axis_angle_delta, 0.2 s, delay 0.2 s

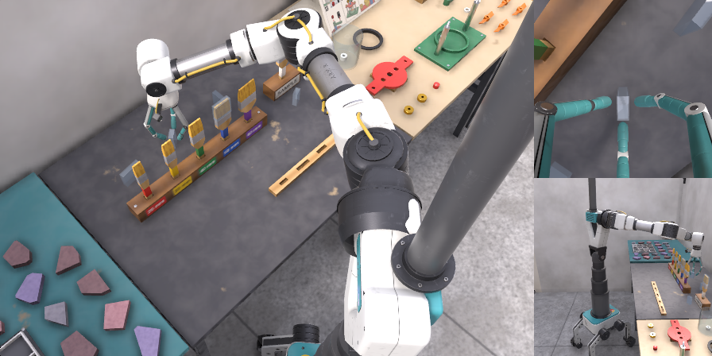R 529 -571 43, 0 0 -100, 89 -46 0, 38, tips 0 -25 199, 22 13 199, -22 12 200. Base. Camera 185 286 1188, 4 -53 -84, -100 -8 0

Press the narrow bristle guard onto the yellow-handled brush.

position: 0.0 0.0 -0.5; rotation: 0.14 0.77 0.62 0.2; gripper: 2.3; thumb: 0.0 0.8 0.0; index: -0.6 -0.3 0.0; middle: 0.8 -0.5 0.0
base: 0.0 0.0 0.0
